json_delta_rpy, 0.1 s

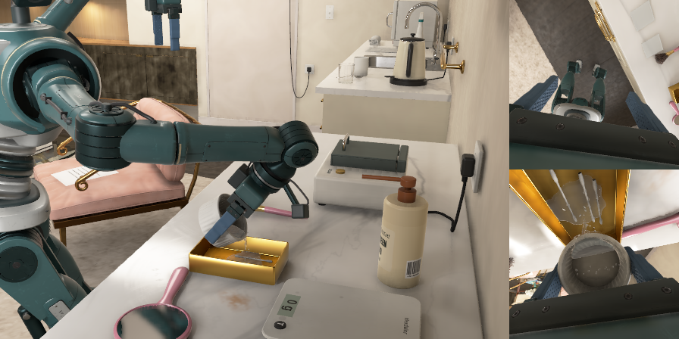R 275 -512 988, -44 44 -78, -71 -71 0, 89. L 352 -16 1255, 0 0 -100, 0 -100 0, 110. Camera -92 -1333 1410, 44 84 -33, 89 -46 0

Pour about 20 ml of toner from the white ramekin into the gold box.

{"right": {"grip": 0.72}}
